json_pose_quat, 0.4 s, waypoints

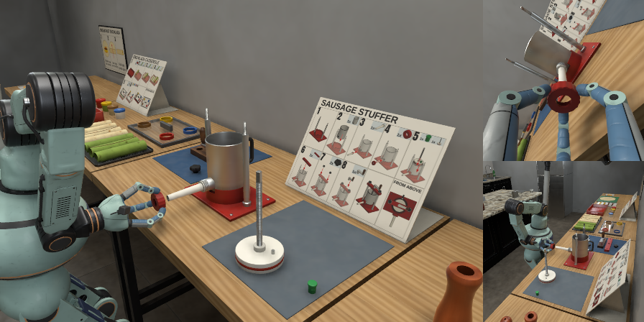R 193 -231 65, 100 -1 -6, -6 -1 -100, 44, tips 0 -30 146, 27 16 146, -25 15 146. Base. Camera -178 -1087 566, 56 73 -40, 78 -62 -3
{"arm": {"position": [0.193, -0.231, 0.065], "rotation": [0.480, -0.516, 0.516, -0.487], "gripper": 0.044, "thumb": [0.000, -0.030, 0.146], "index": [0.027, 0.016, 0.146], "middle": [-0.025, 0.015, 0.146]}, "base": [0.000, 0.000, 0.000]}

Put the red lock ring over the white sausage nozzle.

{"arm": {"position": [0.202, -0.231, 0.064], "rotation": [0.480, -0.516, 0.515, -0.487], "gripper": 0.030, "thumb": [0.000, -0.010, 0.138], "index": [0.002, 0.000, 0.134], "middle": [-0.001, 0.002, 0.134]}}
